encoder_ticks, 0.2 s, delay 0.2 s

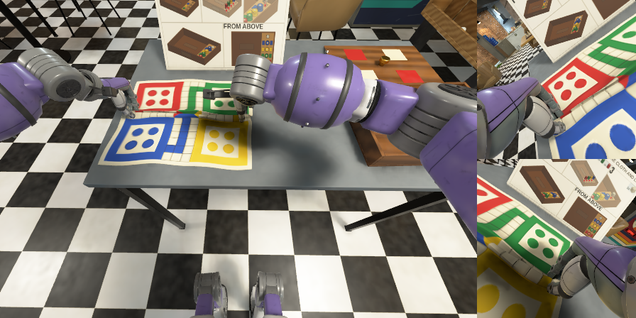R joints 100 24 -84 98 33 -81 79, 569 -10 16, 1 1 -100, 100 -4 1, 8, tips 15 29 125, 24 50 126, 6 55 126, -10 40 66. L joints 95 65 -77 97 54 -49 40, 582 320 15, 1 0 -100, -100 4 -1, 8, tips 15 -33 125, 21 -56 126, 4 -55 125, -13 -48 122. Torso joints 346. Base. Head 0 60. Camera 175 0 429, 50 0 -87, 0 -100 0
3186,2316,1091,3167,2425,1125,2951,8,15,29,125,24,50,126,6,55,126,-10,40,66,3132,2790,1172,3153,2667,1492,2503,8,15,-33,125,21,-56,126,4,-55,125,-13,-48,122,346,0,0,2048,2049,2731

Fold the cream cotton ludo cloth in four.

3202,2311,1102,3174,2441,1104,2937,0,15,37,124,23,49,126,6,50,125,-10,40,65,3150,2793,1184,3169,2684,1458,2497,6,15,-31,125,21,-58,126,4,-48,125,-12,-47,122,346,0,0,2048,2049,2731
